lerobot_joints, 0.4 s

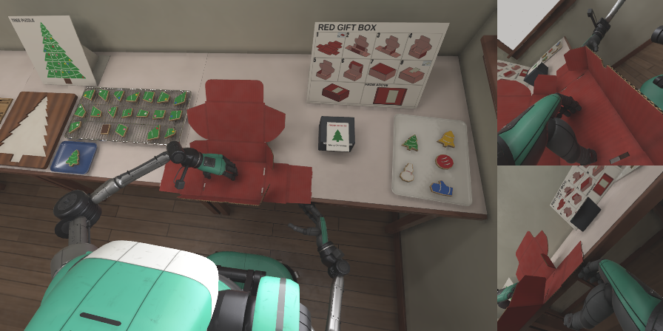R joints -32 19 15 105 128 -42 -18, 356 -240 780, 35 93 -5, 93 -36 -13, 74, tips 15 1 124, 20 88 125, 4 92 125, -12 93 122, -27 93 108. L joints 67 44 -75 98 91 -56 -42, 464 55 817, 1 -1 -100, -6 100 -1, 81, tips 15 1 124, 21 -94 126, 4 -96 125, -12 -95 122, -27 -94 107. Torso joints 237. Base. Camera 149 -210 1764, 36 16 -92, 13 -98 -12
{"right_j1.pos": -31.8, "right_j2.pos": 19.1, "right_j3.pos": 14.9, "right_j4.pos": 104.9, "right_j5.pos": 128.0, "right_j6.pos": -42.4, "right_j7.pos": -18.2, "right_grip.pos": 77, "right_thumb_x.pos": 15.0, "right_thumb_y.pos": 1.4, "right_thumb_z.pos": 124.4, "right_index_x.pos": 20.4, "right_index_y.pos": 88.4, "right_index_z.pos": 125.4, "right_middle_x.pos": 4.2, "right_middle_y.pos": 92.2, "right_middle_z.pos": 125.1, "right_ring_x.pos": -12.2, "right_ring_y.pos": 93.4, "right_ring_z.pos": 121.5, "right_little_x.pos": -27.5, "right_little_y.pos": 93.2, "right_little_z.pos": 107.7, "left_j1.pos": 66.5, "left_j2.pos": 43.7, "left_j3.pos": -74.6, "left_j4.pos": 98.1, "left_j5.pos": 91.3, "left_j6.pos": -56.3, "left_j7.pos": -42.5, "left_grip.pos": 84, "left_thumb_x.pos": 15.2, "left_thumb_y.pos": 0.6, "left_thumb_z.pos": 124.4, "left_index_x.pos": 20.7, "left_index_y.pos": -94.0, "left_index_z.pos": 125.8, "left_middle_x.pos": 3.7, "left_middle_y.pos": -96.5, "left_middle_z.pos": 125.0, "left_ring_x.pos": -12.1, "left_ring_y.pos": -95.1, "left_ring_z.pos": 122.0, "left_little_x.pos": -27.3, "left_little_y.pos": -94.5, "left_little_z.pos": 107.2, "t1.pos": 236.9, "forward.pos": 0.0, "left.pos": 0.0, "turn_left.pos": 0.0}

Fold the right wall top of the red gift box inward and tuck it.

{"right_j1.pos": -34.2, "right_j2.pos": 21.5, "right_j3.pos": 15.6, "right_j4.pos": 110.1, "right_j5.pos": 128.2, "right_j6.pos": -39.1, "right_j7.pos": -15.9, "right_grip.pos": 80, "right_thumb_x.pos": 15.1, "right_thumb_y.pos": 1.0, "right_thumb_z.pos": 124.1, "right_index_x.pos": 21.2, "right_index_y.pos": 95.1, "right_index_z.pos": 125.5, "right_middle_x.pos": 4.2, "right_middle_y.pos": 92.5, "right_middle_z.pos": 125.1, "right_ring_x.pos": -12.2, "right_ring_y.pos": 93.2, "right_ring_z.pos": 121.6, "right_little_x.pos": -27.4, "right_little_y.pos": 94.2, "right_little_z.pos": 107.0, "left_j1.pos": 66.0, "left_j2.pos": 43.3, "left_j3.pos": -75.1, "left_j4.pos": 97.2, "left_j5.pos": 91.0, "left_j6.pos": -56.2, "left_j7.pos": -43.1, "left_grip.pos": 86, "left_thumb_x.pos": 15.0, "left_thumb_y.pos": -0.4, "left_thumb_z.pos": 124.8, "left_index_x.pos": 20.7, "left_index_y.pos": -94.8, "left_index_z.pos": 126.0, "left_middle_x.pos": 2.7, "left_middle_y.pos": -101.4, "left_middle_z.pos": 126.0, "left_ring_x.pos": -12.1, "left_ring_y.pos": -95.2, "left_ring_z.pos": 122.0, "left_little_x.pos": -27.4, "left_little_y.pos": -95.8, "left_little_z.pos": 106.9, "t1.pos": 236.8, "forward.pos": 0.0, "left.pos": 0.0, "turn_left.pos": 0.0}
